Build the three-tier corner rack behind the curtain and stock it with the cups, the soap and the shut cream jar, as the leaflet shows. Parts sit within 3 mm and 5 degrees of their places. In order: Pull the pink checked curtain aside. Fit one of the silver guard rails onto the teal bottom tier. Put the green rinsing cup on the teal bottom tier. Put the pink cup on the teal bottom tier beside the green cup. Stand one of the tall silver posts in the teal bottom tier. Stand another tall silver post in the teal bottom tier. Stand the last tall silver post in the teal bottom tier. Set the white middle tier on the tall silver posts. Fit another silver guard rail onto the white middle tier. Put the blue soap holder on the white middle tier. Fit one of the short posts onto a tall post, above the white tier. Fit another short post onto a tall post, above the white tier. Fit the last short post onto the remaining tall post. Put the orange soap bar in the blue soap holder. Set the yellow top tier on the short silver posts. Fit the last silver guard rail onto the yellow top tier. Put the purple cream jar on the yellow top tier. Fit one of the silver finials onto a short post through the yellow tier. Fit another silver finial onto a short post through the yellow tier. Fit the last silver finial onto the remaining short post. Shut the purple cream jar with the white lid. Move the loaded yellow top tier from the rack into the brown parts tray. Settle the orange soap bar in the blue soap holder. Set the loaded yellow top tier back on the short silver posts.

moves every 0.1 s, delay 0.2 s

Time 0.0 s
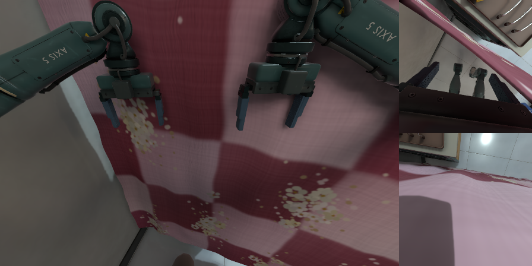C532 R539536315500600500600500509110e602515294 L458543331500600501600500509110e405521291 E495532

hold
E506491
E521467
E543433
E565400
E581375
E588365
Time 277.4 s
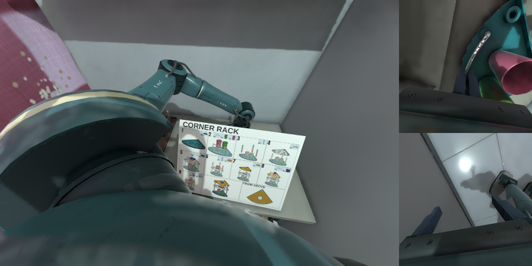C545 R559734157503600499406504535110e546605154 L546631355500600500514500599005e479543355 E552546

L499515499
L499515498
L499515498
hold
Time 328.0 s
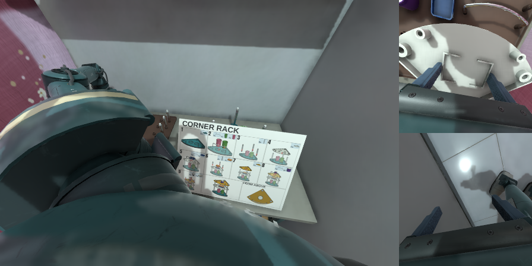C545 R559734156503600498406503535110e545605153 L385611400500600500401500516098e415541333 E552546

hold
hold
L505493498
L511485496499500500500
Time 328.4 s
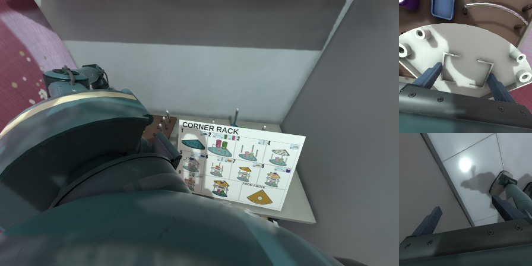C545 R559734156503600498406503535110e546605154 L386611400500600500401500516098e415541333 E552546

L517476494
L523472493
L527472493
L530475493500500500500
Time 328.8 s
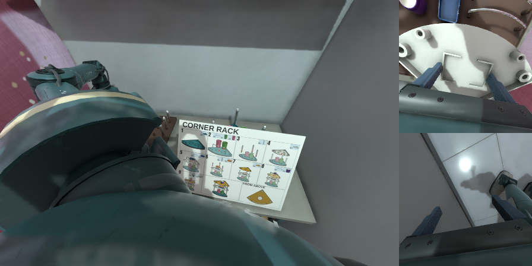C545 R559734156503600498406503535110e546605154 L390606399500600499401500516098e410538328 E552546

L535483493e492499489
L538490494
L540494494
L540495493
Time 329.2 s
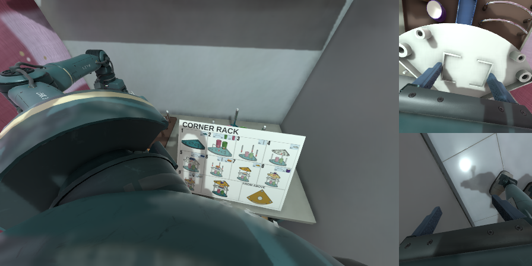C545 R559734156503600498406503535110e546605154 L402596396499600499401499516098e405536321 E552546

L540493492
L540492492
L541492493e502502504
L541493494e504503506
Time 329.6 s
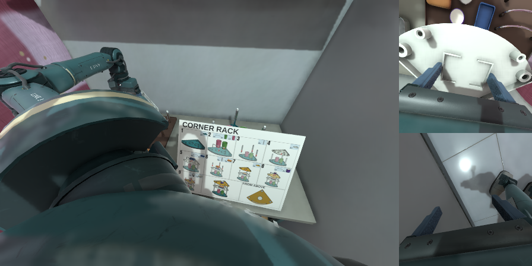C545 R559734156503600498406503535110e545605154 L419593393499600499401499516098e404535319 E552546

L541494494e505502507
L540496492
L540496492
L541496494
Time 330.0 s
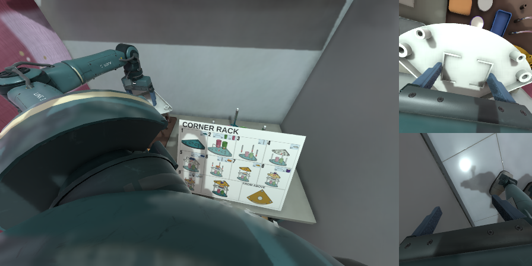C545 R559734156503600498406503535110e545605154 L436590390499600499401500516098e405536321 E552546

L542498495
L543500495
L542500494
L541500493
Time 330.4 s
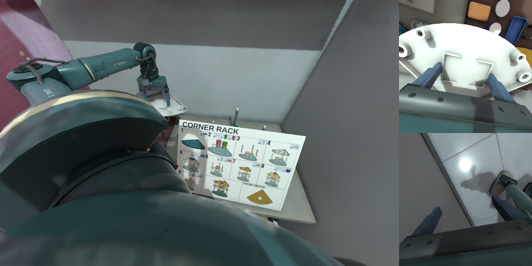C545 R559734156503600498406503535110e545605154 L454589387499600499401499516098e409535326 E552546

L539499494
L539498495
L539498495
L540498495
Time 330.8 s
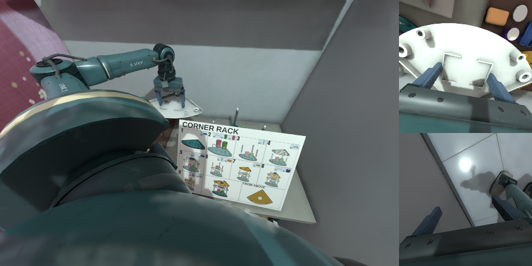C545 R559734156503600498406503535110e545605154 L471589384499600499401500516098e416535333 E552546

L541499495
L542500496
L542500495
L541500494
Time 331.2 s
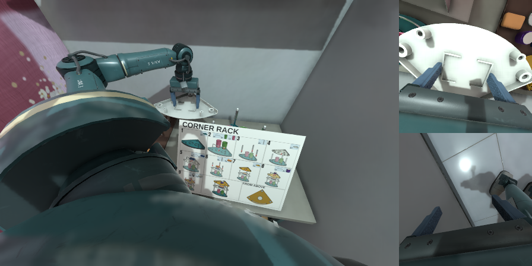C545 R559734156503600498406503535110e545605154 L488589382499600499401500516098e425535341 E552546

L540500494e529497514
Re500500501 L539500494
L541499495
L542500494
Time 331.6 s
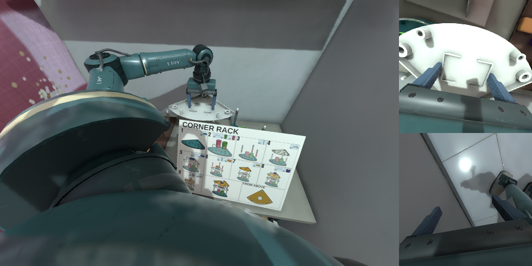C545 R559734156503600498406503534110e546605154 L506590380499600499401499516098e437535348 E552546

L542498494
L542498493
L541501494e536498506
L540506495e536498504
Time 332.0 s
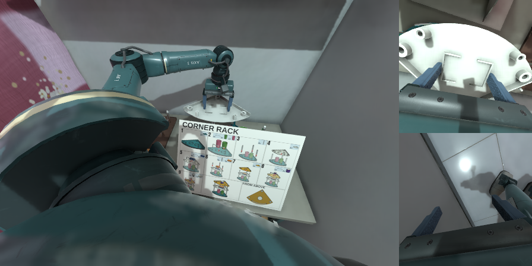C545 R559734156503600498406503535110e545605154 L523589377499600499401499516098e452535353 E552546

L538509495
L535512495
L527512497
L519509499
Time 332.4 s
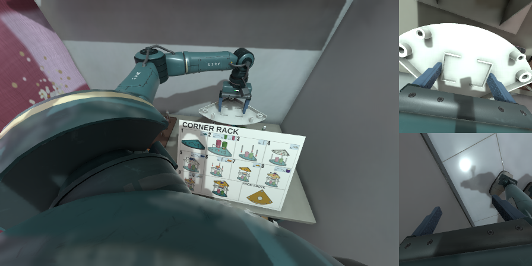C545 R559734156503600498406503534110e545605154 L540592375499600499401500516098e468535355 E552546

L509505499
L503501500
hold
L500499500
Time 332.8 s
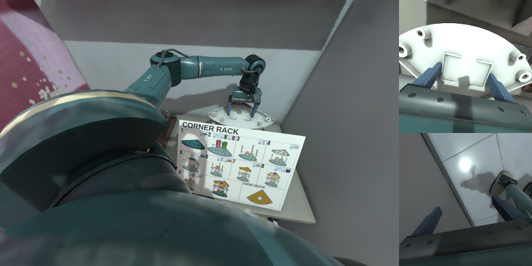C545 R559734156503600498406503535110e545605154 L549596374499600499401500516098e476537355 E552546

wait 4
L500501499
L499503498
L499505498
L499505498
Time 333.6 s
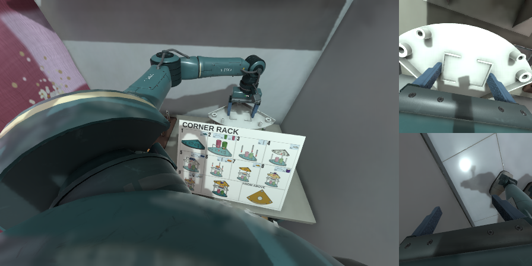C545 R559734156503600498406503535110e545605154 L549596374500600499401500516098e476537355 E552546

hold
hold
hold
L500500500
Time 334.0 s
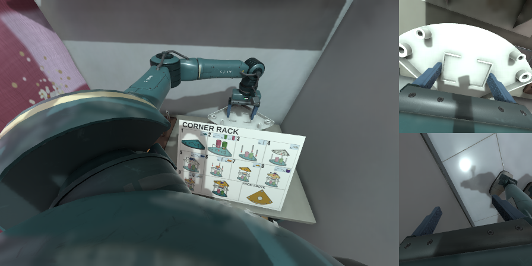C545 R559734156503600498406503535110e545605154 L549598373500600499401500516098e476538355 E552546

L500502501
L501503501
L501502500
L500501499
L500501499
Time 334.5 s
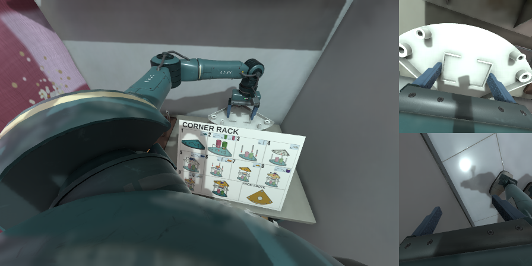C545 R559734156503600498406503535110e545605154 L549599373500600499401500516098e476538354 E552546

L500502500
L501502500
L500502500
L500503499
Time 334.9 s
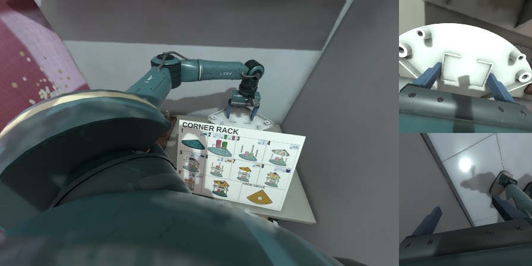C545 R559734156503600498406503535110e545605154 L549600373500600499401500516098e476538354 E552546

hold
L500503499
L501502499
L501502499
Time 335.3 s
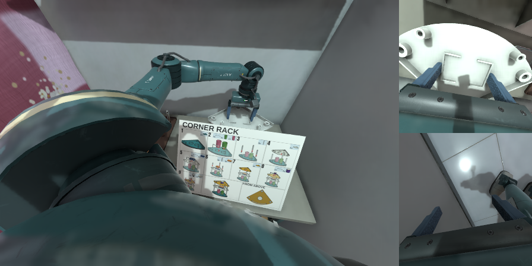C545 R559734156503600498406503535110e545605154 L549601373500600499401500516098e476539354 E552546

L501502499
L500502499
hold
L500502499
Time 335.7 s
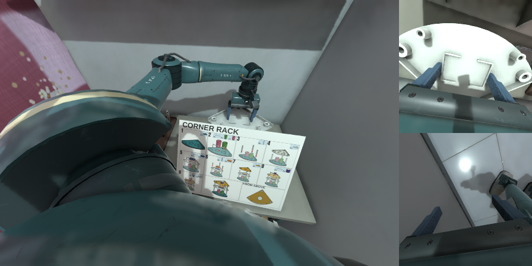C545 R559734156503600498406503535110e546605154 L549602373500600500401500516098e476539354 E552546

L500503499
hold
L500500500
hold
hold
L500500499
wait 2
L500501499
L500504499
L500507499
L500510499
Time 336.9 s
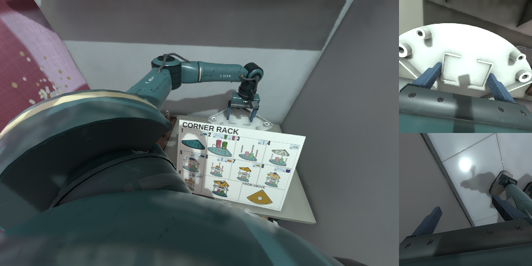C545 R559734156503600498406503535110e546605154 L549602373500600500401500516098e476539354 E552546

L500513499
L500516499
L500518499
L500520499
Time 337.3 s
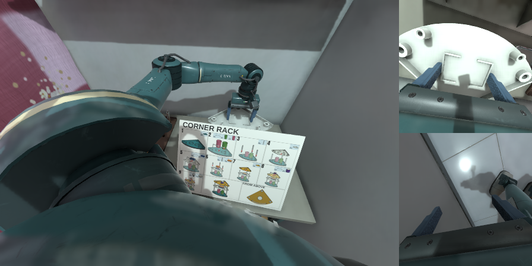C545 R559734156503600498406503535110e546605155 L549602374500600500401500516098e477540355 E552546

L500521499
hold
hold
L500522499
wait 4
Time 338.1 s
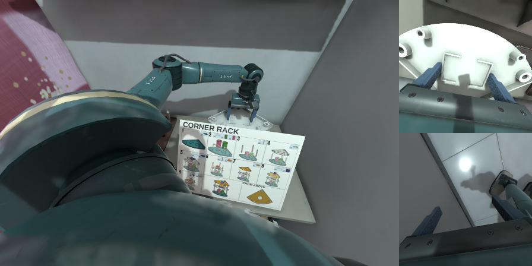C545 R559735157503600499406504535110e546605155 L550602374500600500401500516098e477540355 E552546

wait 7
L500520499
L500518499
L500516499
L500514499
L500512499
L500511499
hold
hold
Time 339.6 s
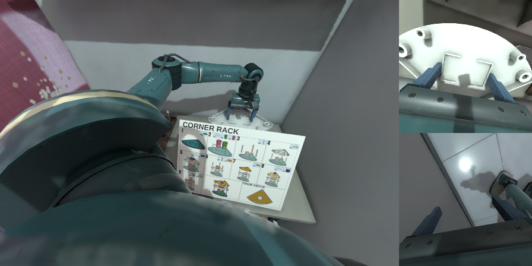C545 R559734156503600498406503535110e546605155 L549602374500600500401500516098e477540355 E552546

hold
hold
hold
L500509500
L500508500
L500506500
L500505500
L500503499
L500502499
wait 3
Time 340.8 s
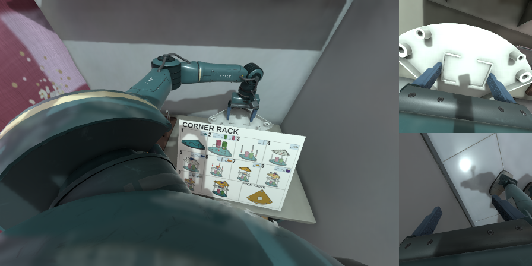C545 R559734156503600498406503535110e546605154 L549602373500600500401500516098e476540355 E552546

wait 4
L500501499
L499500499
L499499499
L500498499
L500497499
L501497499
hold
hold
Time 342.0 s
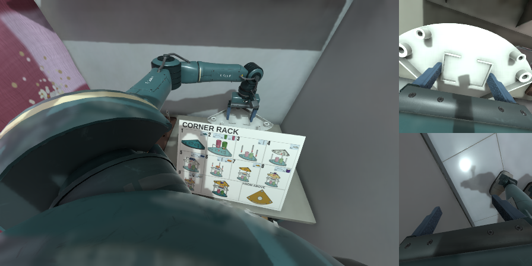C545 R559734156503600498406503535110e545605154 L549602373500600500401500516098e476539354 E552546

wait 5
L500499499
L500501500
L500502500
L500503500
hold
hold
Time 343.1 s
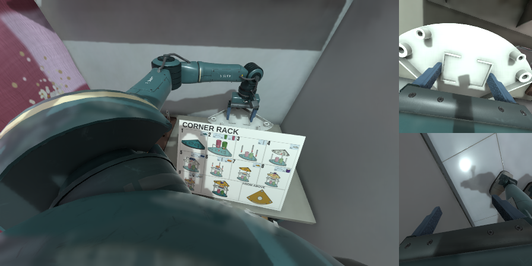C545 R559734156503600498406503535110e546605154 L549602373500600500401500516098e476540355 E552546

hold
L500505500
L500508500
L500511500
L500514500
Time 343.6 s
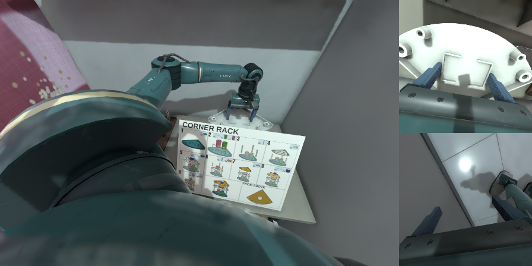C545 R559734156503600498406503535110e546605155 L549602374500600500401500516098e476540355 E552546

L499517500
L499520500
L499522500
L499523500
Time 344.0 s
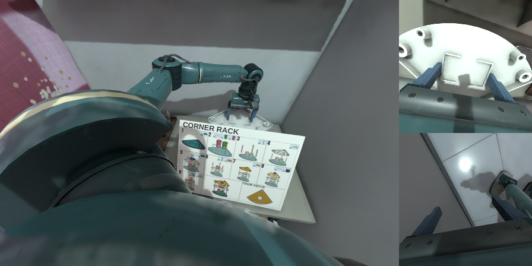C545 R559735157503600499406503535110e546605155 L549602374500600500401500516098e477540355 E552546

L499524500
hold
L499525500
hold
hold
hold
L499524500
hold
hold
L499525500
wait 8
L500527500
hold
L499528500
L499529500
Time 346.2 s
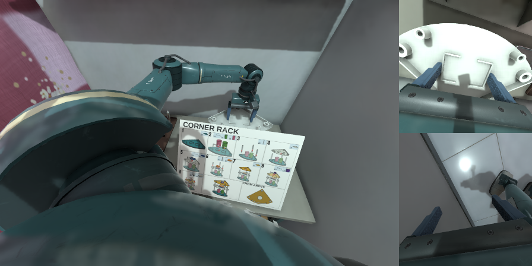C545 R560735157503600499406504535110e546605155 L550602375500600500401500516098e477540356 E552546

L499530500
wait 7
L499525500
L499520500
L500515499
L500511499
L500506499
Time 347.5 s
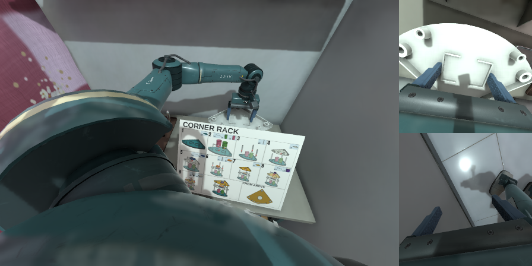C545 R559734157503600499406503535110e546605155 L549602374500600501401500516098e477540355 E552546

L500502499
hold
L500501499
hold
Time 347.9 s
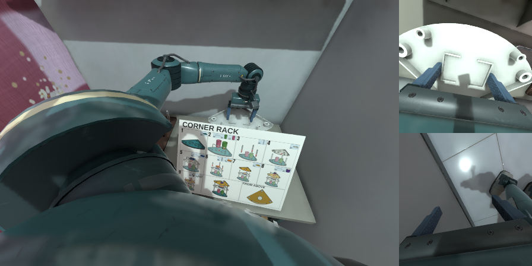C545 R559734156503600498406503535110e545605154 L549602373500600500401500516098e476540355 E552546

hold
L500502499499500500514
hold
hold
hold
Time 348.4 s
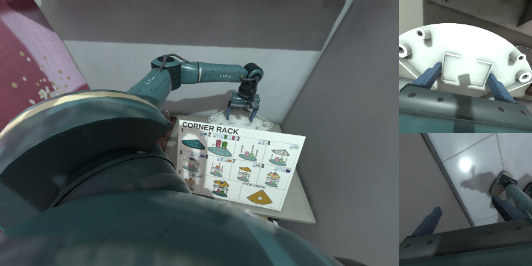C545 R559734156503600498406503535110e545605154 L549602373500600500401500516102e476540355 E552546

hold
hold
L499492501
L499482502
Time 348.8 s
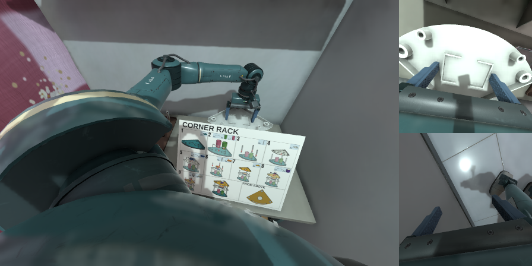C545 R559734156503600498406503535110e545605154 L549602373500600499401500516110e476540355 E552546

L500473502500503500500
L501472500500508500500
L500478498500513500500
L499486497500516500500
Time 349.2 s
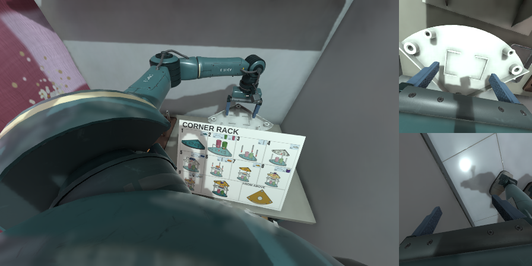C545 R559734156503600498406503535110e545605154 L549594373500600499402500519110e476538355 E552546

L498490496500518501500
L498490496500519500500
L498489495500519500500
L498489494499518500500
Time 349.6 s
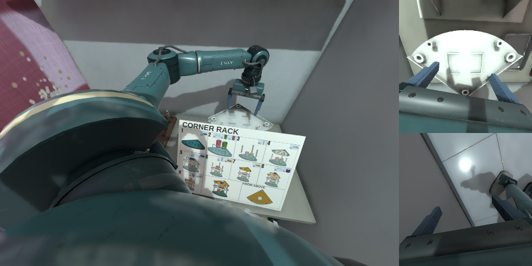C545 R559734156503600498406503535110e545605154 L548587372499600500409499542110e475535355 E552546

L499490494499518500500
L499491496500519500500
L499491496500519500500
L499492496500518500500
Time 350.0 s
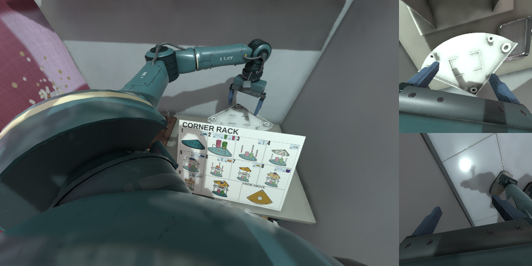C545 R559734156503600498406503535110e545605154 L548583369499600499424500565110e474534355 E552546

L498493496500518500500
L496494497500519500500
L494494498500519500500
L494494499500518500500
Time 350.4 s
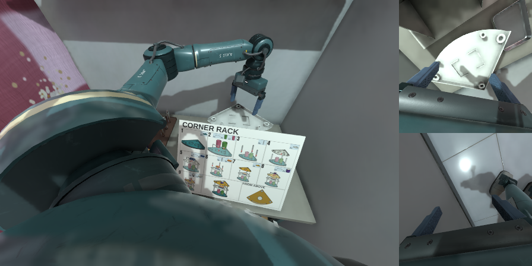C545 R559734156503600498406503535110e545605154 L547579368499600500445500583110e473533355 E552546

L494495499500518500500
L494495499500519500500e494495500
L494496499500519500500
L494496498499518500500
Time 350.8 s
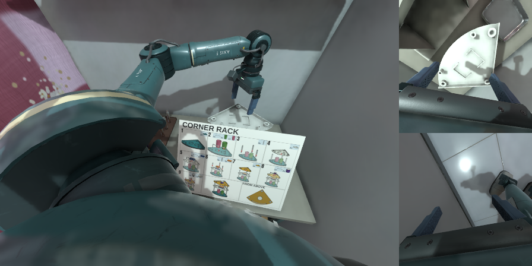C545 R559734156503600498406503535110e545605154 L544577367499600500470500595110e471532355 E552546

L494496498499518500500
L495496499500518500500
L496496499500515500500
L497497499500510500500
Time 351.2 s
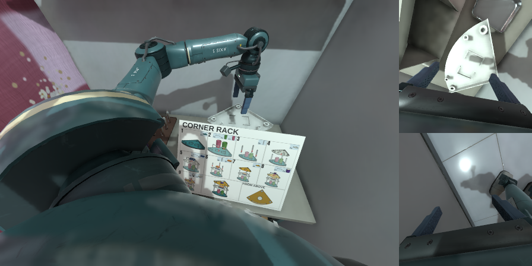C545 R559734156503600498406503535110e546605154 L542575366499600499497500600110e468531355 E552546

L498499500500505500500
hold
hold
L500500500
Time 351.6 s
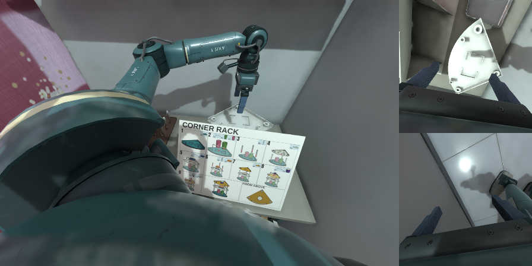C545 R559734156503600498406503535110e546605154 L540574366499600500510500599110e467531355 E552546

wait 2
L490502501500500500460
L478504503500500500460
L463506505500500500460
L453507505500500500460
